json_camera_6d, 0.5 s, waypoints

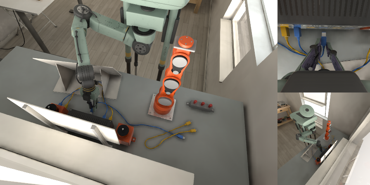R -264 81 872, -9 70 71, -96 -24 12, 15. Base. Camera 860, 3 -51 -86
{"arm": {"position": [-0.264, 0.081, 0.872], "rotation": [-0.250, 0.675, -0.694, -0.964, -0.237, 0.117], "gripper": 0.015}, "base": [0.000, 0.000, 0.000]}

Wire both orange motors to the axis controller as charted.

{"arm": {"position": [-0.264, 0.084, 0.875], "rotation": [-0.250, 0.674, -0.695, -0.964, -0.239, 0.115], "gripper": 0.000}, "base": [0.000, 0.000, 0.000]}
